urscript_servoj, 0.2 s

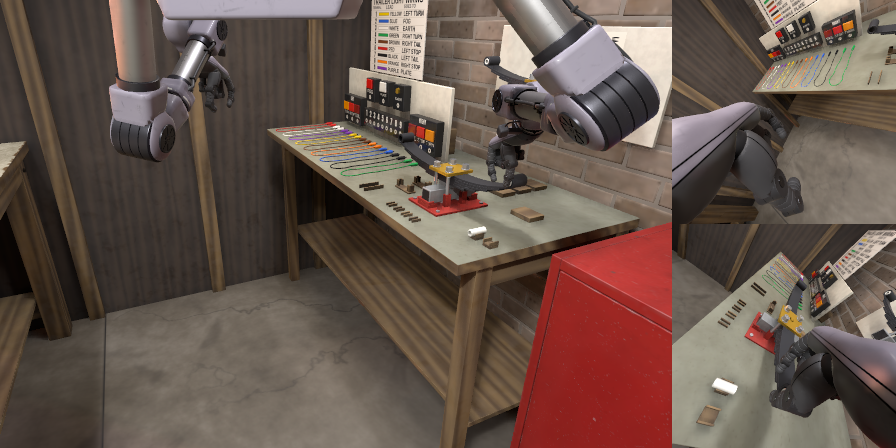R joints -21 42 113 40 -48 -13, 392 -412 1010, 6 -9 -99, 91 42 2, 13, tips 15 27 124, 22 67 126, 5 43 74, -11 40 66, -27 38 59. L joints 1 10 129 8 -92 6, 441 299 1143, 0 0 -100, -100 1 0, 38, tips 15 -10 115, 24 -82 117, 5 -43 74, -11 -40 66, -27 -38 59. Torso joints 758. Base. Camera -671 -229 1353, 89 18 -41, 19 -98 -1
servoj([-0.3726, 0.7271, 1.9656, 0.7011, -0.8326, -0.2193]) # right
rq_move(220) # right
set_thumb([0.015, 0.027, 0.124]) # right
set_index([0.022, 0.067, 0.126]) # right
set_middle([0.005, 0.043, 0.074]) # right
set_ring([-0.011, 0.040, 0.066]) # right
set_little([-0.027, 0.038, 0.059]) # right
servoj([0.0132, 0.1748, 2.2557, 0.1444, -1.6139, 0.1048]) # left
rq_move(154) # left
set_thumb([0.015, -0.010, 0.115]) # left
set_index([0.024, -0.082, 0.117]) # left
set_middle([0.005, -0.043, 0.074]) # left
set_ring([-0.011, -0.040, 0.066]) # left
set_little([-0.027, -0.038, 0.059]) # left
set_torso([0.758])
set_base([0.000, 0.000, 0.0000])

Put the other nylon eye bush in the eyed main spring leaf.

servoj([-0.4011, 0.5910, 2.0159, 0.5838, -0.8792, -0.2394]) # right
rq_move(211) # right
set_thumb([0.015, 0.024, 0.124]) # right
set_index([0.022, 0.070, 0.125]) # right
set_ring([-0.012, 0.040, 0.065]) # right
servoj([0.0135, 0.1787, 2.2561, 0.1468, -1.6144, 0.1067]) # left
rq_move(155) # left
set_thumb([0.016, -0.010, 0.115]) # left
